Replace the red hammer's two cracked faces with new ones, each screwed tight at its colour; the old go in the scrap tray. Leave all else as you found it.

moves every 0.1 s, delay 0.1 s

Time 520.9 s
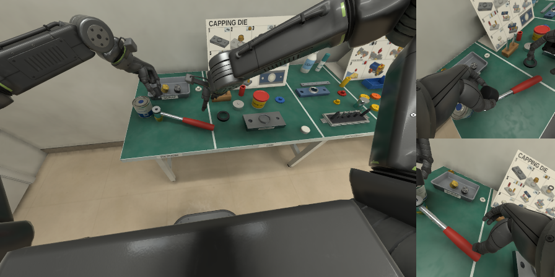C557 R498589348473596497508505600052t513507605i520571605m505572605r491533556l482532550e572508306 L456579354528591468476475406017t512482604i512442605m505462553r492464547l482465543e394540284

R495511493501504492500 L495507498514514511500
R495512494501504492500e483511510 L496508498513514511500e496499495
R495512495501504492500 L497508497513514511500
R495513496500504492500 L497509497513514511500
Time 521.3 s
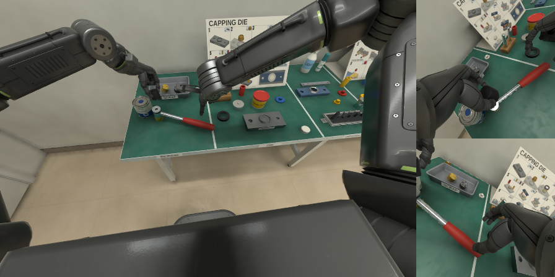C557 R496592346482598499513503599052t513507605i520571605m505572605r491533556l482532550e567510308 L454582354513597480464485408017t512482604i512442605m505462553r492464547l482465543e393540282

R495514497500503493500 L497510497513514510500
R496514497500503493500 L497511497513513510500
R496516498500503493500 L498513496513513510500
R497518498501504493500e480515509 L498515496512513510500
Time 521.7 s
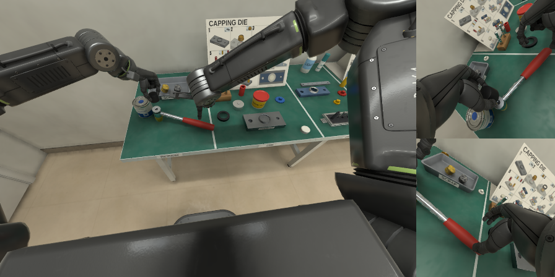C557 R495597345490600499517502599052t513507605i520571605m505572605r491533556l482532550e560513311 L452586354499600493452493413017t512482604i512442605m505462553r492464547l482465543e391540281

R497521498501504493500e482521511 L499517497512513510500
R497521498501503493500 L499517497511512509500
R498516498500502495500 L500513498508508507500
L500507498505505504500
